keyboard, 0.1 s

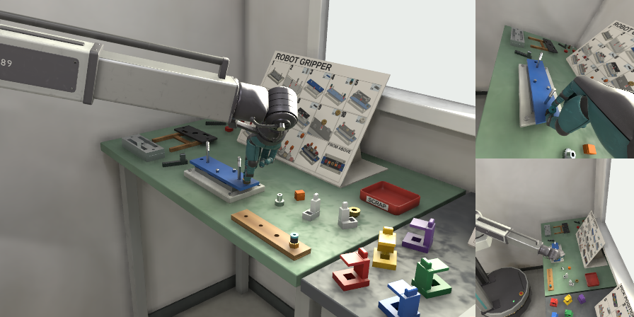R 24 470 1055, -23 97 0, 0 0 100, 2, tips 15 35 122, 15 67 123, 7 36 87, -9 31 78, -18 32 70. Base. Camera 529, 0 38 93, 100 0 0

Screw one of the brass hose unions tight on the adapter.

> a1 e12 x2 thumb 1 8 -4 index 2 -9 -3 middle 0 -1 -3 ring 0 0 -4 little 1 -1 -3
